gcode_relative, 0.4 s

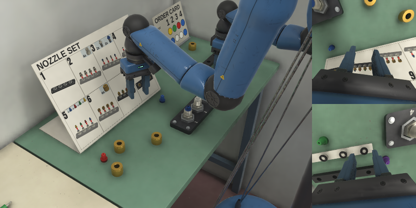R 365 -252 55, 0 0 -100, 1 100 0, 40. L 466 144 123, 0 0 -100, 47 88 0, 40. Base. Camera -109 891 812, 44 -65 -62, -82 -57 1

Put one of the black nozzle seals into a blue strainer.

T1 G91 G1 X-0.3 Y-0.1 Z-21.2
